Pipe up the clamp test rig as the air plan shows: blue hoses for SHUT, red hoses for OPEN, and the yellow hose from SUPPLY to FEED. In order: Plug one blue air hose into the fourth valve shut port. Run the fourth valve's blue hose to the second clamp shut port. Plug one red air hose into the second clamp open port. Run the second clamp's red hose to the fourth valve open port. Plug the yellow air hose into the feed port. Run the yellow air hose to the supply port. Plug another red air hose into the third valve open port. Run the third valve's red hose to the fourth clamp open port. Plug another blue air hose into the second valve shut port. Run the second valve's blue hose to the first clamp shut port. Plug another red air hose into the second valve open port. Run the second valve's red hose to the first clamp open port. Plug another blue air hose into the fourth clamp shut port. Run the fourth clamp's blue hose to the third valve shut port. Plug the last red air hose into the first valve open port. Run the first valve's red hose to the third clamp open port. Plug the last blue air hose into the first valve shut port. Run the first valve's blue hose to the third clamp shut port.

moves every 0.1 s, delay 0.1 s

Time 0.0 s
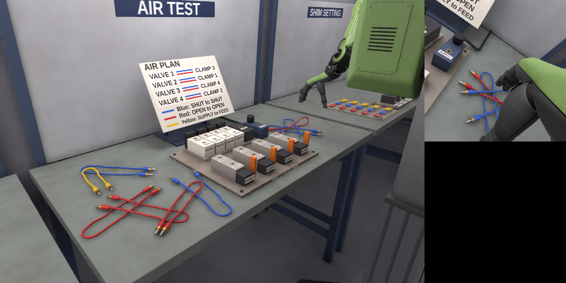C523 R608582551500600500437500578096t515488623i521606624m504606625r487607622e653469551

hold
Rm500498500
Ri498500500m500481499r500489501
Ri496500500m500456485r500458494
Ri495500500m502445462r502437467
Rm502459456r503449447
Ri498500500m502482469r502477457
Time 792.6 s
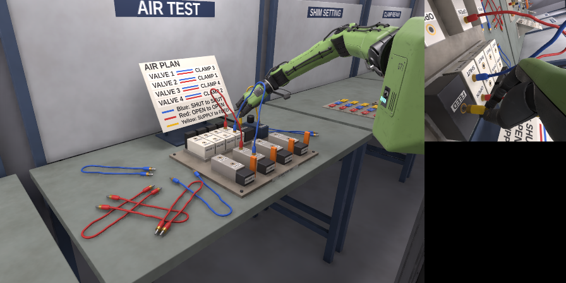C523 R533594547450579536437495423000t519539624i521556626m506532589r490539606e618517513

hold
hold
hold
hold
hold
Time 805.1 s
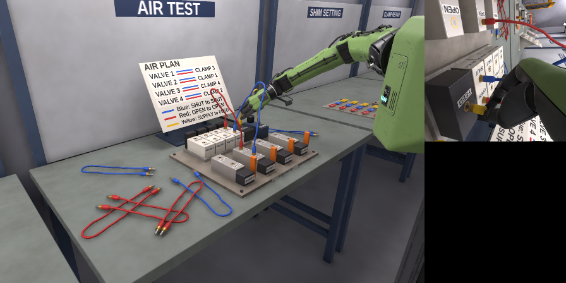C523 R534596546437567539447500415000t520540624i521555625m506532589r490537604e623523513

hold
hold
hold
hold
hold
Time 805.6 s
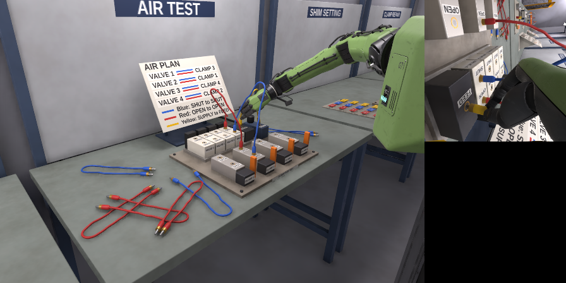C523 R534596546437567539447500415000t520540624i521555625m506532589r490537604e623523513

hold
hold
hold
hold
hold
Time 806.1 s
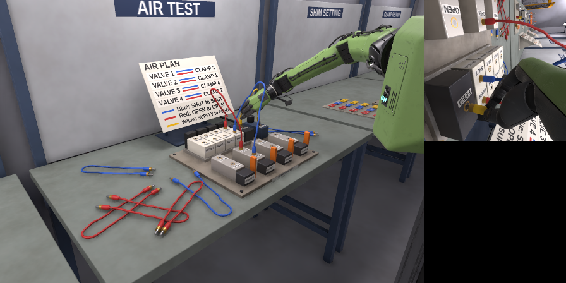C523 R534596546437567539447500415000t520540624i521555625m506532589r490537604e623523513

hold
hold
hold
hold
hold
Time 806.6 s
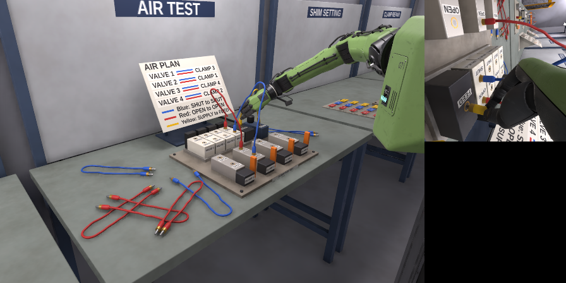C523 R534596546437567539447500415000t520540624i521555625m506532589r490537604e623523513

hold
hold
hold
hold
hold
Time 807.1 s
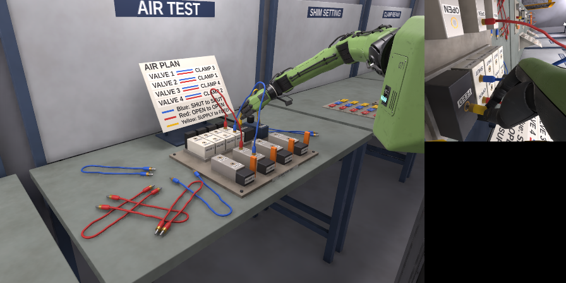C523 R534596546437567539447500415000t520540624i521555625m506532589r490537604e623523513

hold
hold
hold
hold
hold
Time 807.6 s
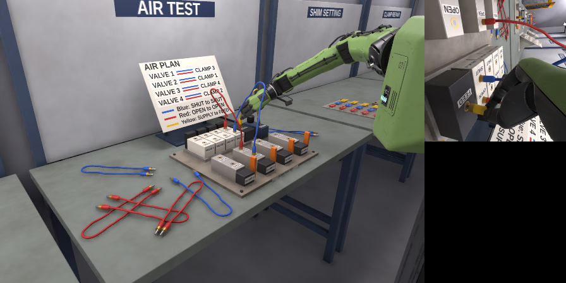C523 R534596546437567539447500415000t520540624i521555625m506532589r490537604e623523513

hold
hold
hold
hold
hold
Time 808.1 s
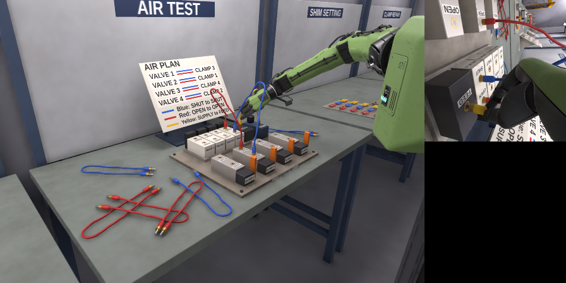C523 R534596546437567539447500415000t520540624i521555625m506532589r490537604e623523513

hold
hold
hold
hold
hold
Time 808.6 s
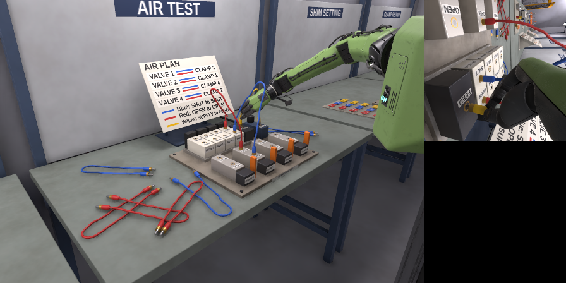C523 R534596546437567539447500415000t520540624i521555625m506532589r490537604e623523513

hold
hold
hold
hold
hold
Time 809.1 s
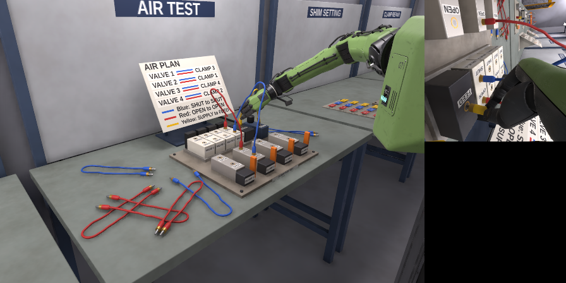C523 R534596546437567539447500415000t520540624i521555625m506532589r490537604e623523513

R500501501500499500500
R500500501
R500499500500498499500
R500499500
hold
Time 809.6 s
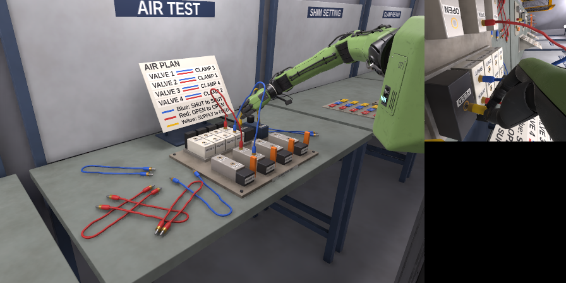C523 R534595547436567538449500414000t520540624i521555625m506532589r490538605e622522513

R500500500
hold
Rr500499499
hold
hold
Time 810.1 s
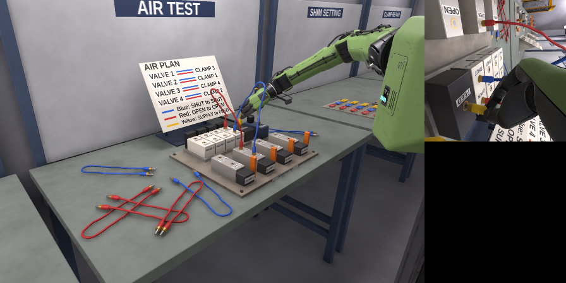C523 R534595547436567538449500414000t520540624i521555625m506532590r490538605e622522513

hold
hold
Rt500492500i500508500r499508507
Rr499512509
Ri500508500r499513509
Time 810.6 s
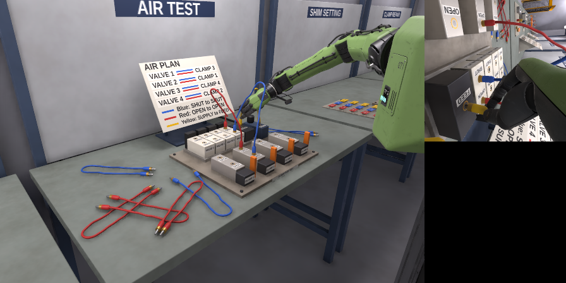C523 R534595547436567538449500414000t520537624i521558625m506533591r490540607e622522513

Rr499513508
Rr499514507
Rr499515506
Rr499515505
Rr500513502
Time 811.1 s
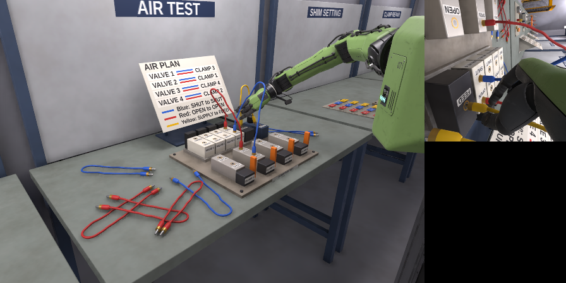C523 R534595547436567538449500414002t520532624i521564625m506533591r488563620e622522513

Rr500508501
hold
hold
hold
hold
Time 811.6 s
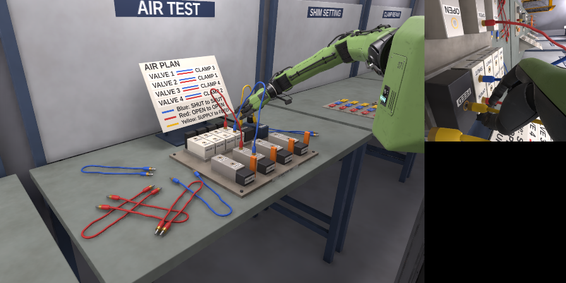C523 R534595547436567538449500414002t520532624i521564625m506533591r488573622e622522513

hold
hold
hold
hold
hold
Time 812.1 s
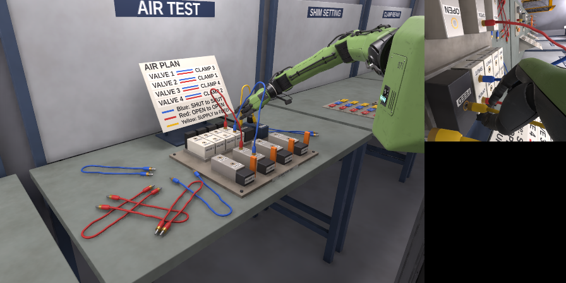C523 R534595547436567538449500414002t520532624i521564625m506533591r488573622e622522513

hold
hold
hold
hold
R500500500500499502500
